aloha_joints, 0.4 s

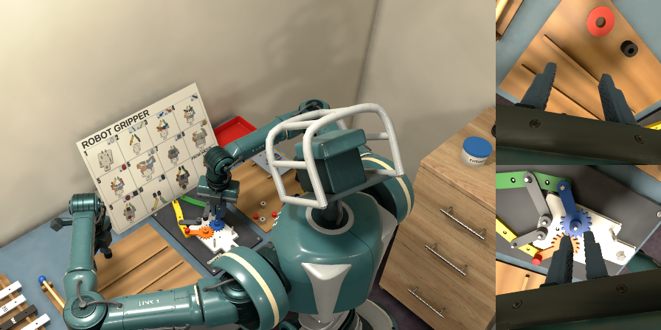R joints 88 19 -95 100 -93 84 -46, 415 -16 84, 1 1 -100, -79 -62 -1, 15. L joints 84 60 -85 94 -93 90 -115, 479 337 108, 0 0 -100, 51 -86 0, 52. Torso joints 379. Base. Camera -429 694 1386, 51 -49 -71, -67 -74 3
[1.460, 1.052, -1.476, 1.647, -1.623, 1.577, -2.015, 0.48, 1.534, 0.328, -1.659, 1.747, -1.629, 1.471, -0.811, 0.13, 0.379, 0.000, 0.000, 0.000]

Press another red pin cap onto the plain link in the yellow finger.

[1.460, 1.052, -1.477, 1.648, -1.624, 1.577, -2.014, 0.48, 1.536, 0.661, -1.676, 2.075, -1.652, 1.471, -0.817, 0.22, 0.379, 0.000, 0.000, 0.000]
